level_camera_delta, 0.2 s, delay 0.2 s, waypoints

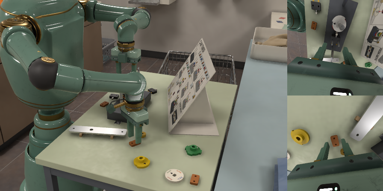R -30 630 942, 0 100 0, -55 0 83, 40. L -68 497 1181, 0 100 0, 94 0 -35, 52. Base. Camera 662, 0 44 90, 100 0 0

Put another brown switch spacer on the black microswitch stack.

R500500500 L493498504500500500488 B500500500
